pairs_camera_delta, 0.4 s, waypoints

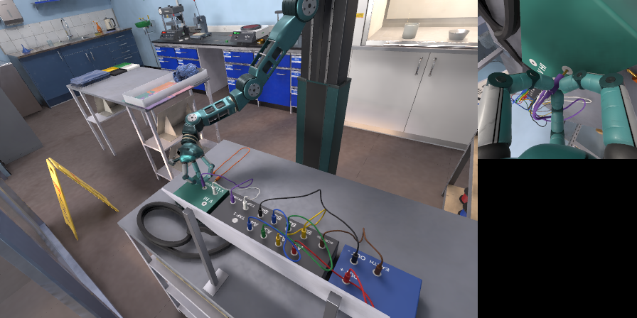R -134 89 906, 39 92 -1, 68 -28 68, 11, tips 0 -14 136, 10 6 135, -13 7 136. Base. Camera 1503, -12 -79 -60

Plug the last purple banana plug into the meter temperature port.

position x=-2 y=-1 z=+6 rotation rx=+7.6 ry=-2.5 rz=+1.8 grip=-11 thumb thumb_x=+0 thumb_y=+3 thumb_z=-2 index index_x=+0 index_y=+0 index_z=+0 middle middle_x=+3 middle_y=-3 middle_z=-2
